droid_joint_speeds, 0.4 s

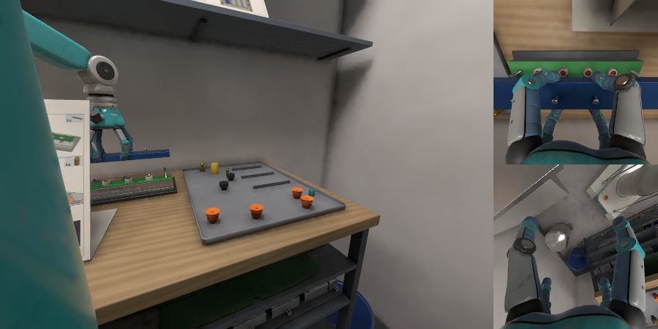R joints 85 54 -69 103 -83 92 158, 447 -180 1046, 0 0 -100, 0 100 0, 126, tips 0 -73 123, 72 0 123, 0 72 123, -72 0 123. L joints 73 131 -102 96 112 -68 1, 179 705 1007, 0 0 -100, -88 -47 0, 64, tips 0 39 123, 39 0 123, 0 -39 123, -39 0 123. Torso joints 476. Base. Head 50 15. Camera 136 72 1118, 62 74 -26, 77 -64 0

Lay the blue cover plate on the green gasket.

[0.00, 0.00, 0.00, 0.00, 0.00, 0.00, 0.00, 0.00, 0.000, 0.000, 0.000, 0.000, 0.000, 0.000, 0.000, 0.000, 0.000, 0.000, 0.000, 0.000, -0.05, -0.06, -0.16, 0.06, 0.00, 0.23, 0.03, 0.61, 0.000, 0.000, 0.000, 0.000, 0.000, 0.000, 0.000, -0.002, 0.000, 0.000, 0.000, 0.000, 0.000, 0.000, 0.000, 0.000, 0.00, 0.00]
